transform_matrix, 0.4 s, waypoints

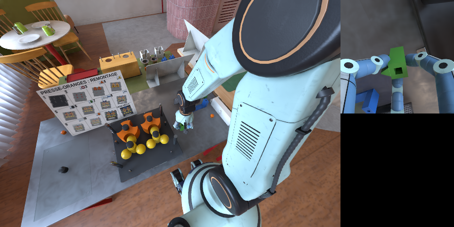R 285 2 888, -1 0 -100, 80 60 0, 23, tips 0 -21 145, 18 10 145, -15 9 144. Base. Camera 38 183 1489, 49 -21 -85, -38 -92 0
matrix: -0.596 0.803 -0.005 0.285 0.803 0.596 0.002 0.002 0.005 -0.003 -1.000 0.888; gripper: 0.023; thumb: 0.000 -0.021 0.145; index: 0.018 0.010 0.145; middle: -0.015 0.009 0.144
base: 0.000 0.000 0.000

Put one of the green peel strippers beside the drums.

matrix: -0.624 0.781 -0.010 0.295 0.781 0.624 0.005 0.003 0.010 -0.004 -1.000 0.966; gripper: 0.008; thumb: 0.000 -0.011 0.141; index: 0.006 0.000 0.138; middle: -0.006 0.005 0.140
